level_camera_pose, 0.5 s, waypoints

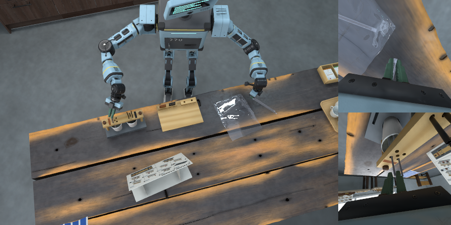R -395 1761 745, -32 72 -62, 89 1 -45, 10. L 647 1934 984, 0 100 0, 63 0 78, 9. Base. Camera 2741, 0 92 40, 100 0 0
R401940436468572438589501455010 L662983496500600500563500578009 B500500500

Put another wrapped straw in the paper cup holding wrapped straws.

R407934442475572435594501465032 L656981495502599490568506573006
